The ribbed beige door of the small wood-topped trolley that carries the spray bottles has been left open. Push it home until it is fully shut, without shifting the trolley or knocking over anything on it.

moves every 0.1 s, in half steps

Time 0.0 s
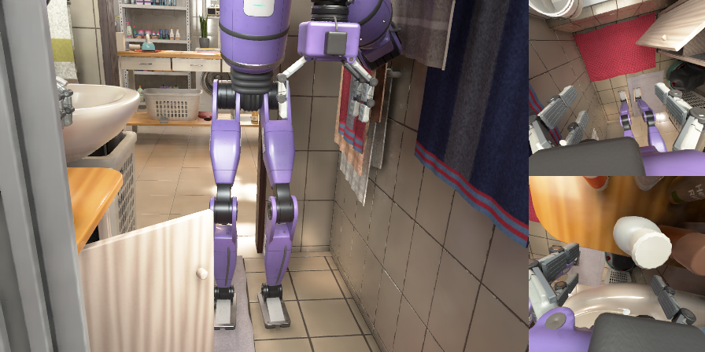C519 R375549458499600499400499491128e357460535 L524533431499600500401499488128e564502499

L500500500500500500460
L492508494498498504460e502500500
L480522486496494508460e504498500
L464536477494488514460e494504502
L447548467492482520460e476516506
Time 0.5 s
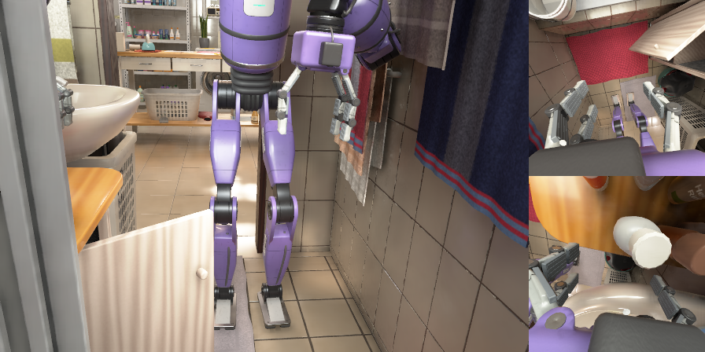C519 R375549458499600499400499491128e357460535 L518539427491600497402490482086e564502499

L437560461490480522460
L435564457488478524460
L435562455486478524460
L435560455486478526460
L433558455486478526475
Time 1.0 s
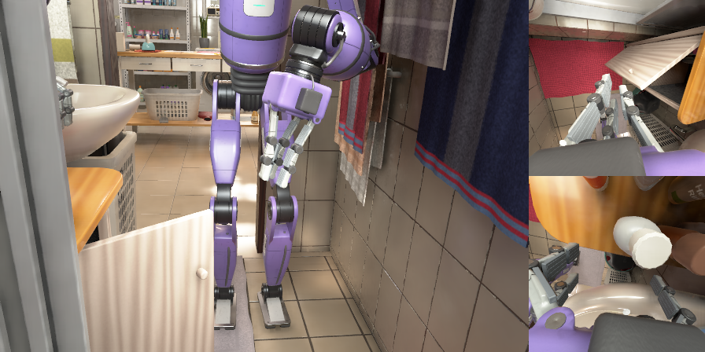C519 R375549458499600499400499491128e357460535 L501556415470594484413466465001e553507501

L435560457486478524500
L433562459486478524500
L433562459486478524500
L435558457486478524500
L437554457486478524500
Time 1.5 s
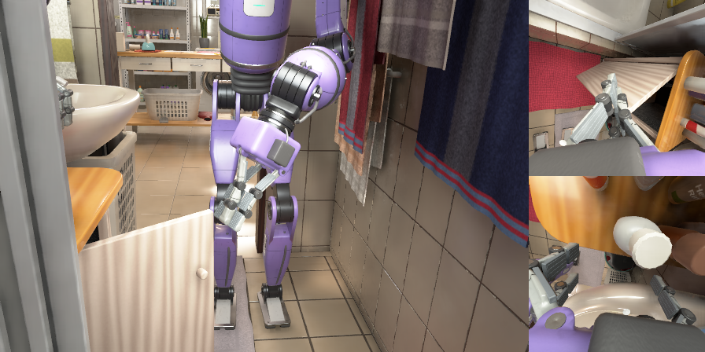C519 R375549458499600499400499491128e357460535 L482573403455583467431444454000e539509502

L445550463488480522500
L455540471490484518500
L468530479492488512500
L478522486494490508500
L486512492
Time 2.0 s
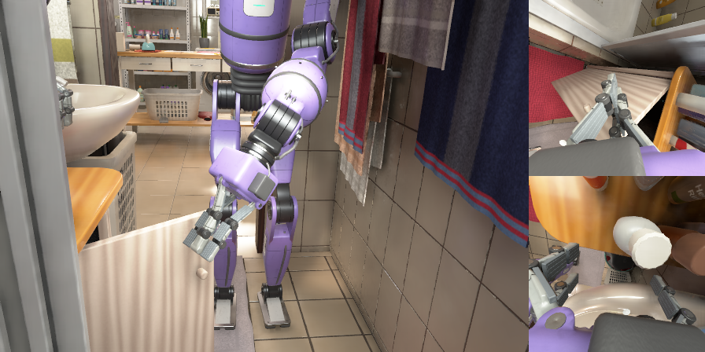C519 R375549458499600499400499491128e357460535 L473582397449574456445433450000e527503498

L496504498498498502500
L498500498
L500502500
hold
hold
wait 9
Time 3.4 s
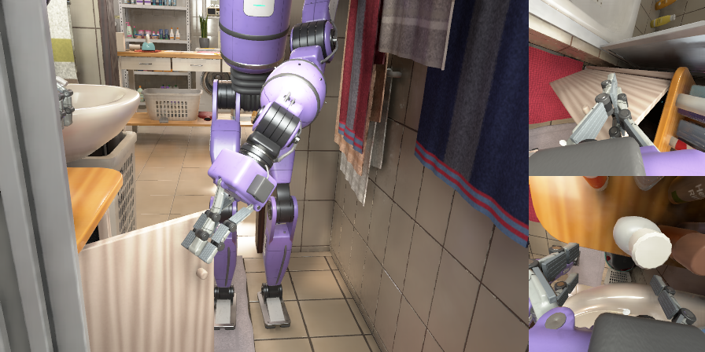C519 R375549458499600499400499491128e357460535 L472583397449573455446432451000e526502497

L492500516
L483502532
L475506544
L471502545498500502500
L465508549496500506500
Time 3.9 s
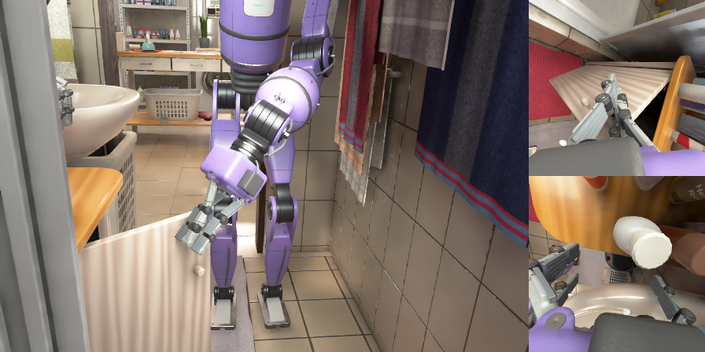C519 R375549458499600499400499491128e357460535 L467583405449573455446432451000e528512508

L459514547492500508500
L453520549490500512500
L447522549488502514500
L445526545486502514500
L441526541486500514500
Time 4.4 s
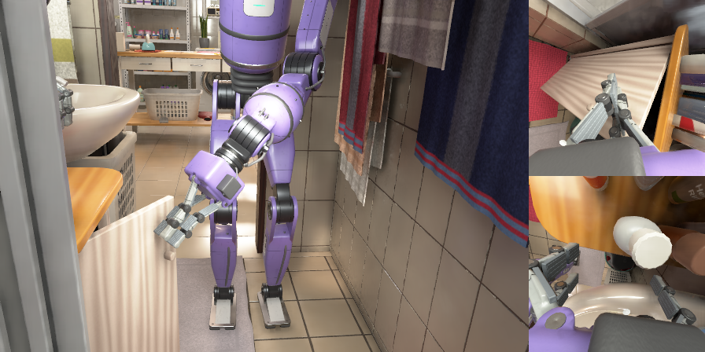C519 R375549458499600499400499491128e357460535 L454588418441562449454422458000e524521521

L439528537488500514500
L435524531490500512500
L440516523494500508500
L442508519496500504500
L448504515
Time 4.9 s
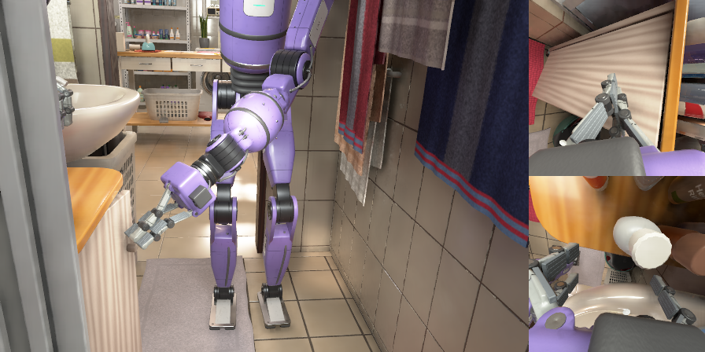C519 R375549458499600499400499491128e357460535 L437594426436552444462415465000e515519523

L454500511
L462500507
L470500503
L474500502
L480500502
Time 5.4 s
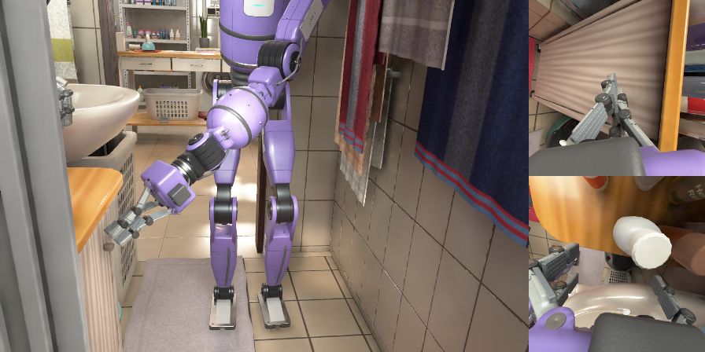C519 R375549458499600499400499491128e357460535 L427594428436552444462415465000e507513518

hold
hold
hold
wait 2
L498500500
hold
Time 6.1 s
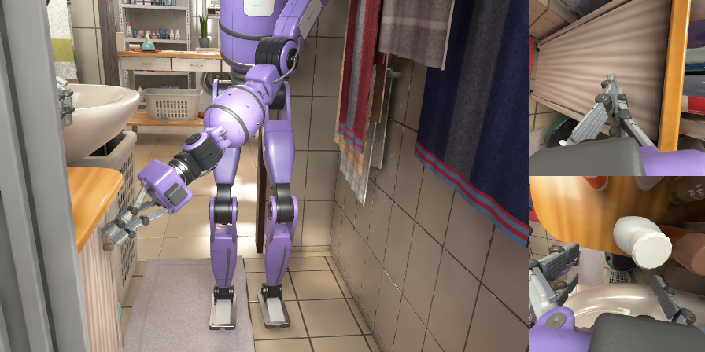C519 R375549458499600499400499491128e357460535 L426594428436552444462415465000e506512518

hold
hold
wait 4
L512496500500500500540
L524490502500500502540
L532490503500500500540
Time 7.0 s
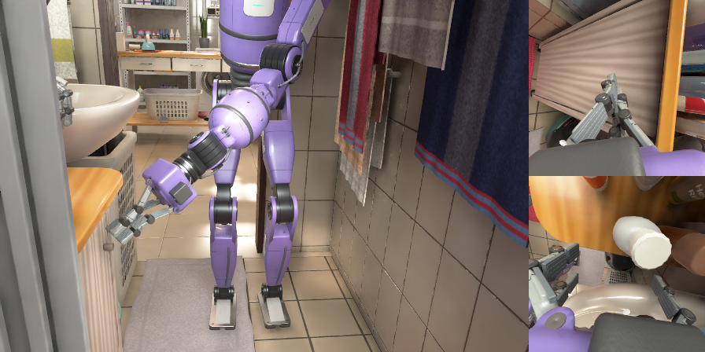C519 R375549458499600499400499491128e357460535 L429592428435552444462415465000e509516521

L544480507500500500540
L568468513500500502540e555554569
L584458516500500500540e563554577
L588448520498500500540e557544573
L582448522498500502540
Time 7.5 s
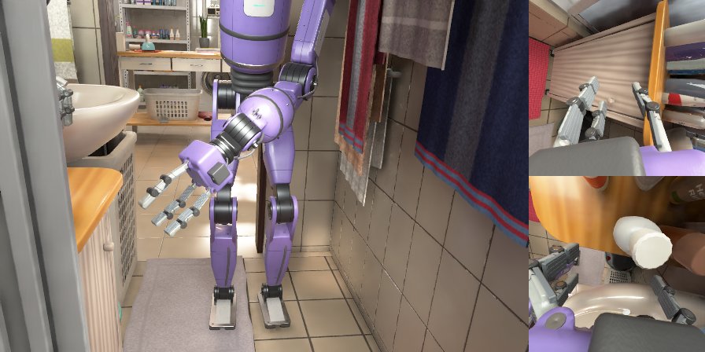C519 R375549458499600499400499491128e357460535 L450582433436552444461415465067e523529539

L566452523500500502540
L548462519500502502540
L532472513498502502532
L520484508
L506492502500500500500
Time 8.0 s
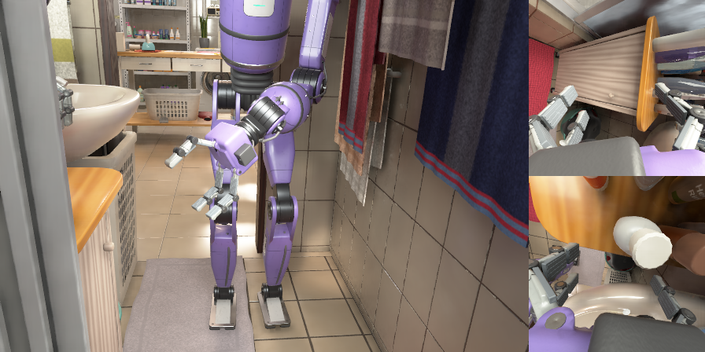C519 R375549458499600499400499491128e357460535 L461574437435552444462414465128e531532549

L500498500
hold
hold
hold
hold
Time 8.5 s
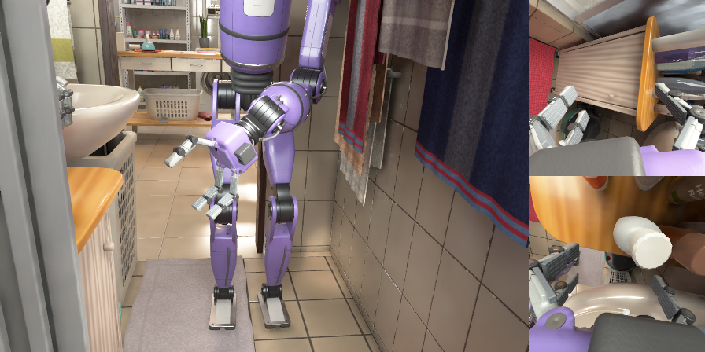C519 R375549458499600499400499491128e357460535 L460573437435552444462415465128e530532549

hold
hold
hold
hold
hold
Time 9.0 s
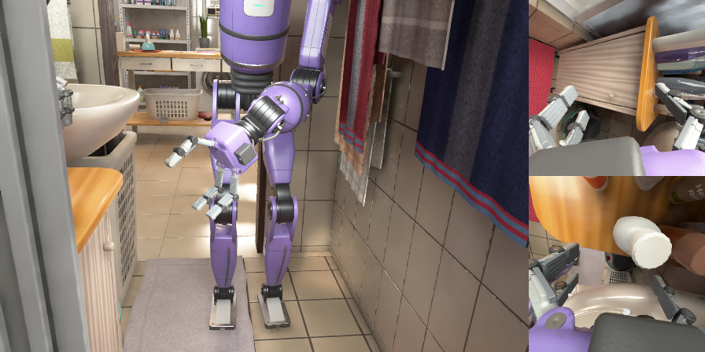C519 R375549458499600499400499491128e357460535 L460574437435552444462415465128e530532549

done
